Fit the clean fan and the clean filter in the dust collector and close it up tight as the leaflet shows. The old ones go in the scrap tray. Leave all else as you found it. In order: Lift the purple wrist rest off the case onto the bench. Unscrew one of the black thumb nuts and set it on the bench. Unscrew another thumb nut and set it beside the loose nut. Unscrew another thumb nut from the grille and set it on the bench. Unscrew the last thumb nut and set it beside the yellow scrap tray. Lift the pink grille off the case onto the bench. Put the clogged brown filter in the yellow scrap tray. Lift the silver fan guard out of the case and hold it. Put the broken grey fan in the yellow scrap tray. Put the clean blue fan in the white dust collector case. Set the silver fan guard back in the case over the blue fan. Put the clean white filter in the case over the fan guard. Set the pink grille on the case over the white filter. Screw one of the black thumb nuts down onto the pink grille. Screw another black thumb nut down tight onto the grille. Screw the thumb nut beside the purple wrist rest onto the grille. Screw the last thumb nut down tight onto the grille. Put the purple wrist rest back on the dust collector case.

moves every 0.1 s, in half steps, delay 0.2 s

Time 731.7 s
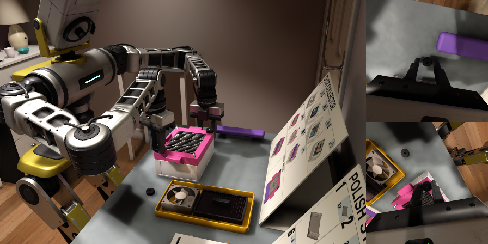C525 R474615452499600501427499569022e449573385 L514632500500600500592500461037e498575570

hold
R500500500500500500505
R500500500500500500514
R500500500500500500513
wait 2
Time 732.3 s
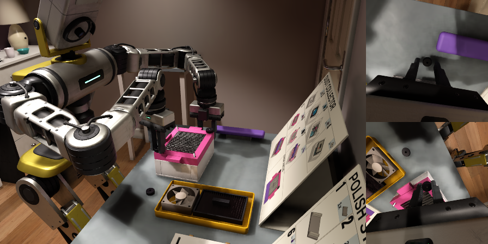C525 R474615452499600501424499565023e449573385 L514632500500600500592500461037e498575570

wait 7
R500488500500498500504e501478498
R500474500500496500500e500460496
R501468498499492497500 L500502500
R498470495499486497497 L500504500
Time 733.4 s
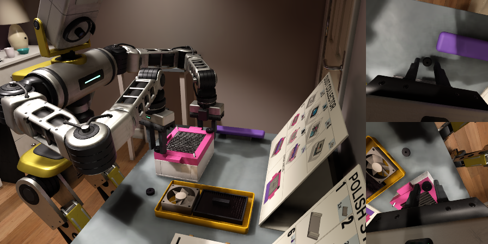C525 R474614452499600501424499565036e449571385 L514632500500600500592500461037e498575570

R497482489500476500500
R496492486499468502500 L501502498
R497500485500464500500 L500502500
R497502485500464500500
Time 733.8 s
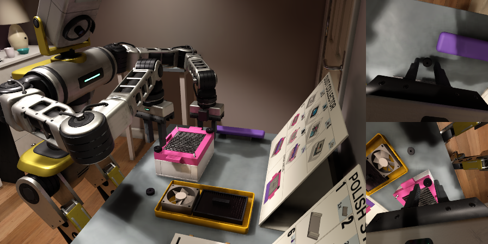C525 R473608451500600501417500556036e449566384 L514632500500600500592500461037e498575570

R496502486500464500500 L498502499
R498500487500464500500
R498500487500464500500
R496500486500464500500
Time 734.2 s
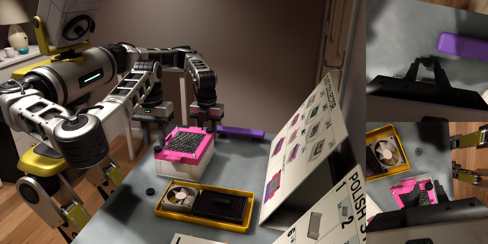C525 R473608448500600500406500535036e447566382 L514632500500600500592500461037e498575570

R496502486500464500500 L500502500
R496502486500466500500 L501504498
R496502486500466500500
R496502486500464500500
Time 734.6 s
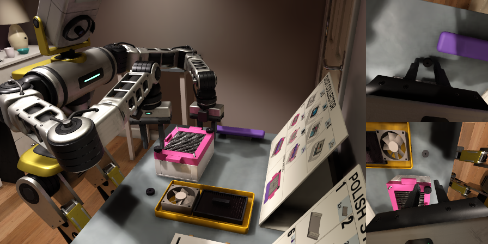C525 R472608445500600501400500504036e444567379 L514633499500600500592500461037e498575570

R496502486500464500500
R496500486500464500500
R497500485500464500500 L499502502
R497500485500464500500
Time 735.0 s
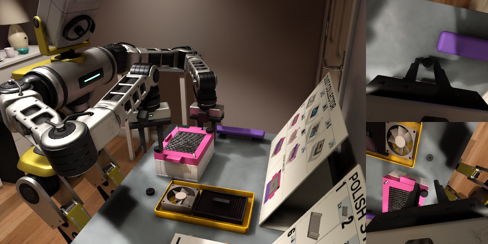C525 R471609442500600501403500478036e442568377 L514633499500600500592500461037e498575569

R498502487500464500500
R498502487500464500500 L500502500
R496502486500464500500
R496502486500466500500
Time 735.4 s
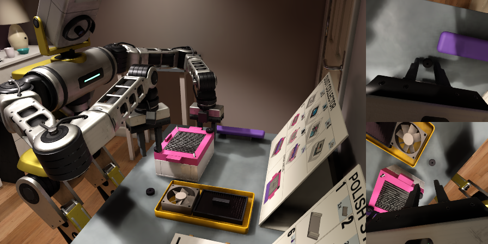C525 R471609439500600501412500452036e440568375 L514634499500600500592500461037e498576570

R496502486498466499500 L500502500
R496502486498464499500
R496502486499464502500 L500502500
R499502486499464502500
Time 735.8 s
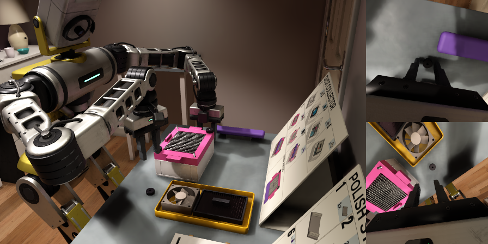C525 R470609436500600500428500430036e437569373 L514634499500600500592500461037e498576570

R499500486500464500500 L499502497
R497500485500464500500 L499502497
R495500484500464500500 L501502498
R495502485500466500500
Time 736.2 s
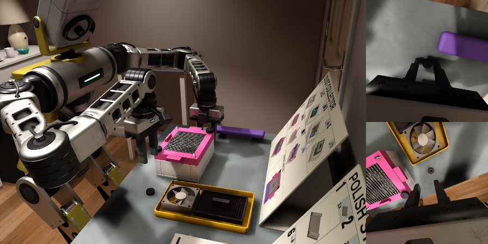C525 R469609433500600500450500413036e435569371 L514634499500600500592500461037e498576569

R495510488500466500500
R499522490500468500500 L500502500
R499548493500472500500 L500504500
R500570496500478500500
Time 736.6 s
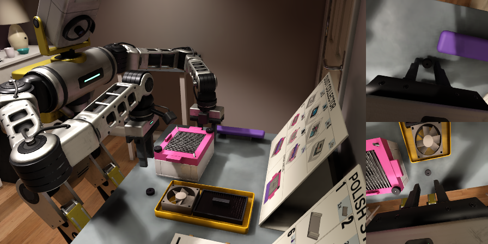C525 R468610430500600500475500403036e432570369 L514635499500600500592500461037e498576569

R501574498500482500500 L500502500
R501566498500486500500 L500502500
R500550500500490500500
R500534500500492500500 L500502500
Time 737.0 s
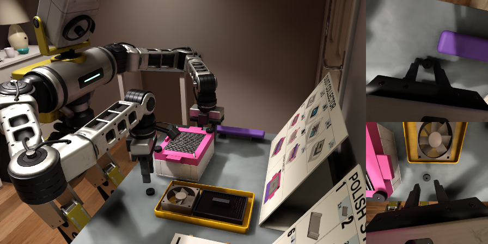C525 R468623429500600500493500400036e429576369 L514635499500600500592500461037e498576569

R501516498
hold
R500500500
hold
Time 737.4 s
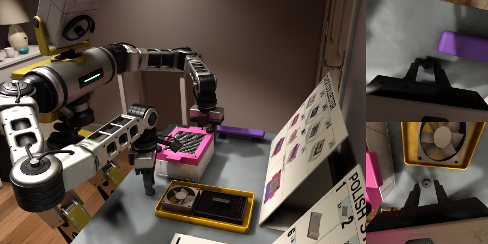C525 R468631428499600500499500400036e428580369 L514636499500600500592500461037e498576569

L500500500500500500496
R500502500
R499504502 L500500500500500500496
R499506502 L500500500500500500496
R497506501 L500500500500500500496
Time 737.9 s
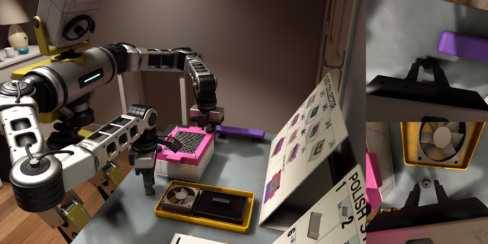C525 R468632428500600500499500400036e428580369 L514636499500600500592500461033e498576569

R497510501 L500500500500500500496
R497512501 L500500500500500500496
R500510500 L500500500500500500496
R502508501
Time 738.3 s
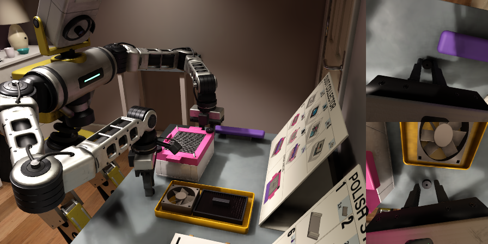C525 R468633429499600500499500400036e428581369 L514636499500600500592500461025e498576569

R501506503 L500500500500500500496
R501504503
hold
L500500500500500500505
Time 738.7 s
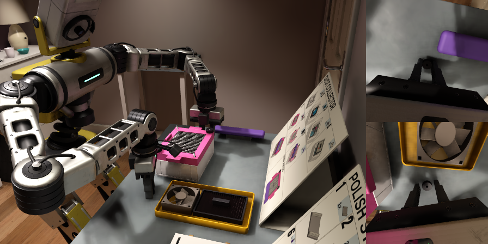C525 R468635429499600500499500400036e428582369 L514636499500600500592500461023e498576569

hold
hold
L502490501
L502478501500502500500
L499464502500504500500
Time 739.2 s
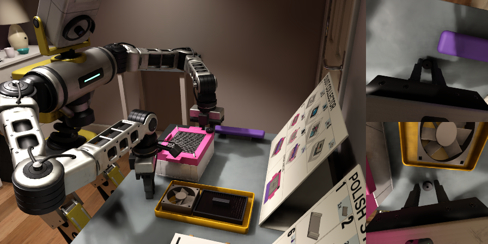C525 R468635429499600500499500400036e428582369 L514635499500600500592500461023e498576569

L497452501500506500500
L497438501500508500500
L497430501500508500500
L496432500500508500500
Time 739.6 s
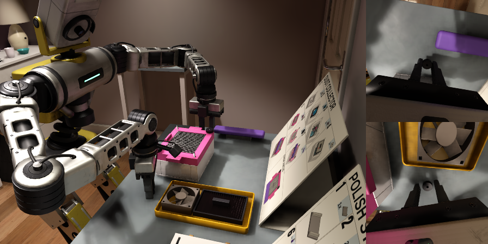C525 R468635429500600500499500400036e428582369 L514627499500600500591500458023e498574570

L492438498500510500500
L479450493502516501500
L462462485502524501500
L445476476500528500500
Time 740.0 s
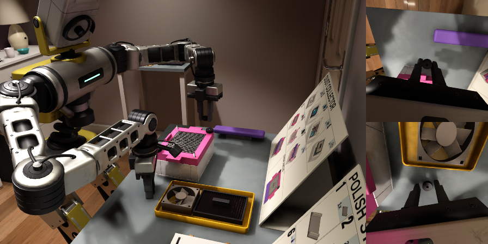C525 R468635429500600500499500400036e428582369 L512612499500600500587500451023e499568570

L434488470500530500500
L432494470499532502500
L435494472499530502500
L442494476500526500500
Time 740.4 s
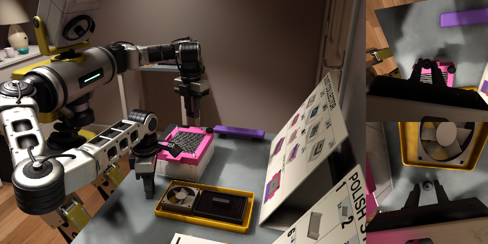C525 R468635429500600500499500400036e428582369 L500608494500600501575500433023e501566565

L454494481500522500500
L473504487499514502500
L488512493
L495512497
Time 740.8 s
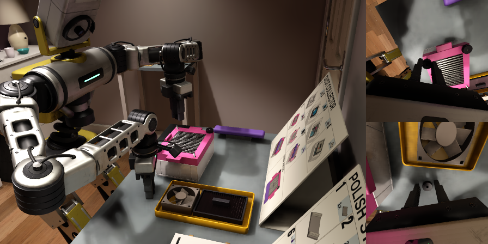C525 R468635429500600500499500400036e428582369 L488606489500600500561500421023e504566558

hold
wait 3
L502502501
L503504499
L503506499
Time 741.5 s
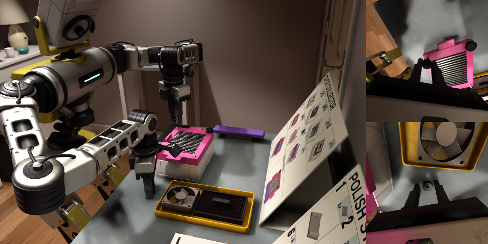C525 R468635429500600500499500400036e428582369 L487608488500600500560500420023e504567557

L500508500
L500508500
L501508498
L501506498
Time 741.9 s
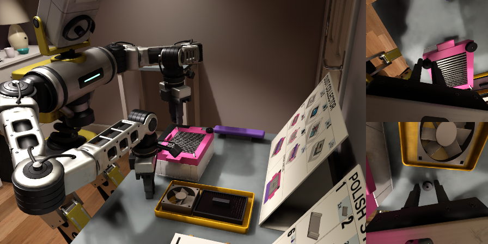C525 R468635429500600500499500400036e428582369 L488610488500600500560500420023e504568558

L501504498501502498500
L500504500
L500504500500500500500
hold
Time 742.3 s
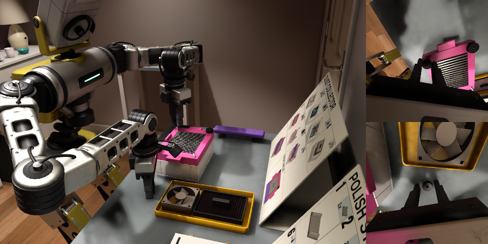C525 R468635429500600500499500400036e428582369 L488611488500600500560500420023e504568557

hold
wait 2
L501498503
L501500503
L500502500
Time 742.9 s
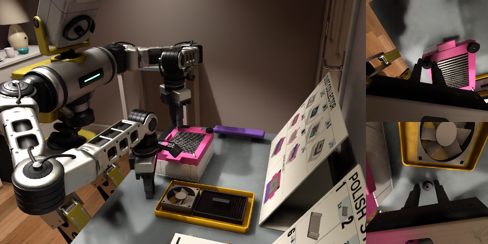C525 R468635429500600500499500400036e428582369 L488611488500600500560500420023e504569557

L500504500
L500504500
L500500500
hold
hold
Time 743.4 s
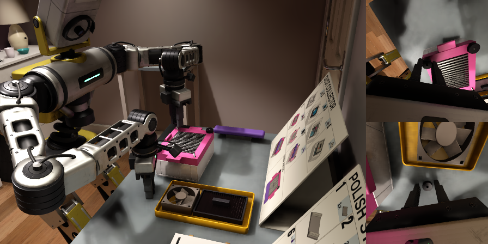C525 R468635429500600500499500400036e428582369 L488612488500600500560500420023e504569558

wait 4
L500502500
L500504500
hold
L500506500
hold
L500504500
hold
L501504498
L498504499
hold
L496504502
L498504503
L502504504
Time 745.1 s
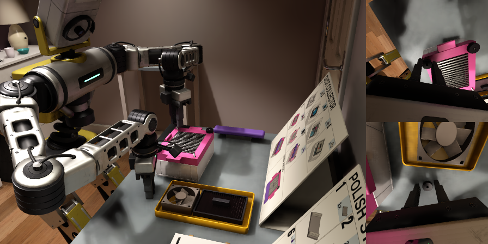C525 R468635429500600500499500400036e428582369 L488612488500600500560500420023e504569557

hold
L503504502
L504504500
hold
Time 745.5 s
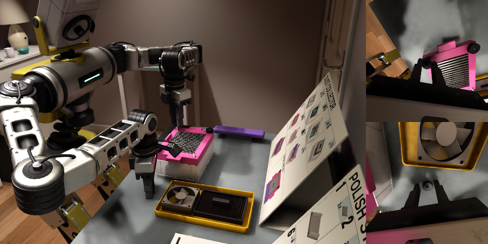C525 R468635429500600500499500400036e428582369 L488612489500600500560500420023e504569558

L502504497
L500504496
L498504495
L497504498
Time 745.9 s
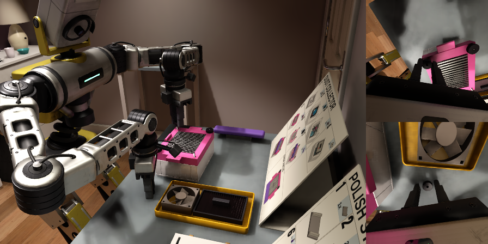C525 R468635429500600500499500400036e428582369 L488612488500600500560500420023e504569558

L496504500
L496504500
L495504502
L494504503
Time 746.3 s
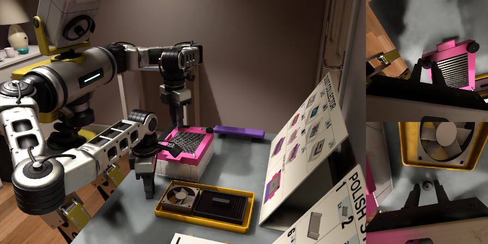C525 R468635429500600500499500400036e428582369 L488612488500600500560500420023e504569557

L502502501
L503502499
L503502499
L500504500
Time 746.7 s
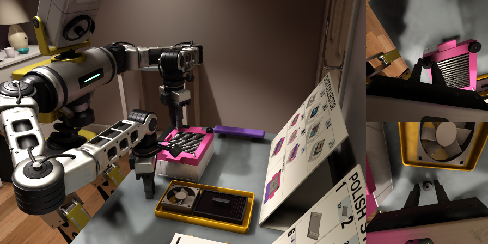C525 R468635429500600500499500400036e428582369 L488612488500600500560500420023e504569557

L500504500
L500504500
L500504500
L500504500
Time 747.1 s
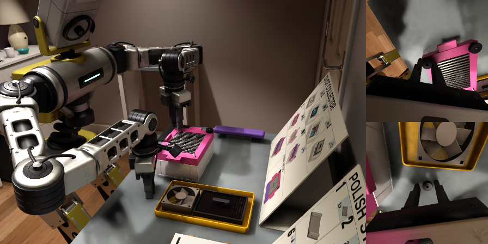C525 R468635429500600500499500400036e428582369 L488613488500600500560500420023e504569557

L500504500
L500504500
L500504500
L502504501
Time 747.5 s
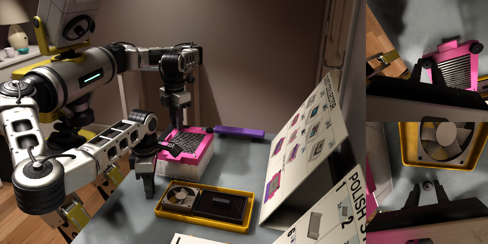C525 R468635429500600500499500400036e428582369 L488614488500600500560500420023e504570557

L502504501
hold
L500506500
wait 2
L500504500
hold
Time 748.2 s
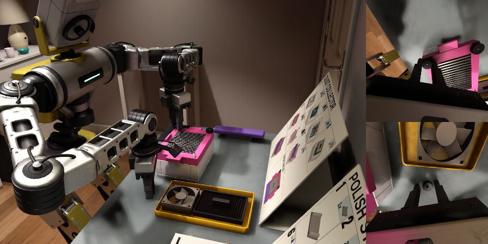C525 R468635429500600500499500400036e428582369 L488614488500600500560500420023e504570557

L500504500502500501500
L500500500500500500500
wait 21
L500500500500504500500
L500500500500516500500
L500500500500526500500
L500500500500530500500
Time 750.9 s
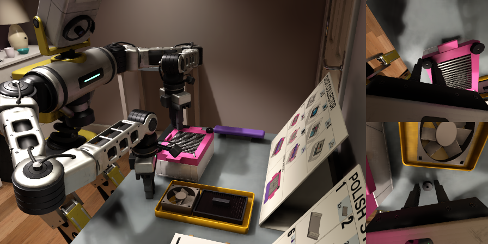C525 R468635429500600500499500400036e428582369 L488614488500600500559500419023e504570557

L500500500500530500500
L500500500500530500500
L500500500500530500500
L500500500500532500500
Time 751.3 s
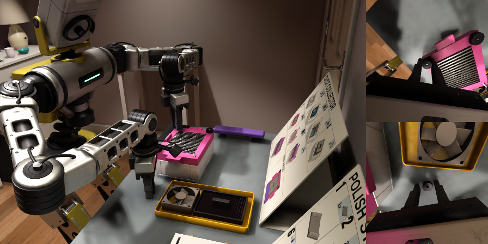C525 R468635429500600500499500400036e428582369 L487614488500600500541500409023e504570557

L500500500500532500500
L501500498500530500500
L501500498500530500500
L501500498500530500500
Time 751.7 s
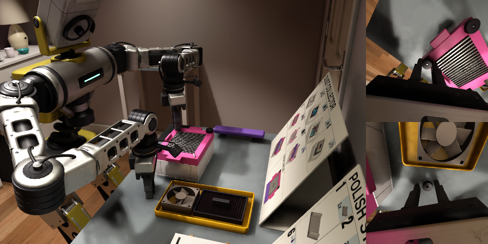C525 R468635429500600500499500400036e428582369 L487614488500600500518500402023e504571557

L500500500500530500500
L500500500500530500500
L500500500500530500500
L500500500500530500500
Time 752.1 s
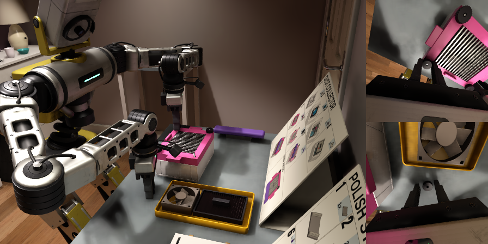C525 R468635429500600500499500400036e428582369 L487614488500600500495500400023e504571557

L500500500500530500500
L500500500500530500500
L500500500500528500500
hold
